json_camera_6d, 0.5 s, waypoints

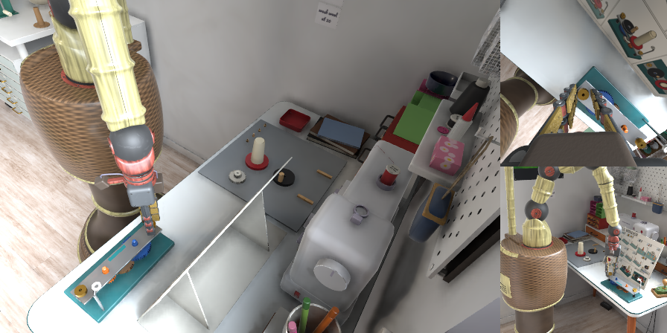R -257 144 831, -8 71 70, 23 70 -68, 30. Base. Camera 1542, 8 -70 -71
{"arm": {"position": [-0.257, 0.144, 0.831], "rotation": [0.971, -0.103, 0.218, 0.226, 0.702, -0.676], "gripper": 0.030}, "base": [0.000, 0.000, 0.000]}

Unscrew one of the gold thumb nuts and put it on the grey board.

{"arm": {"position": [-0.257, 0.145, 0.832], "rotation": [0.651, 0.573, -0.498, -0.755, 0.415, -0.508], "gripper": 0.030}, "base": [0.000, 0.000, 0.000]}
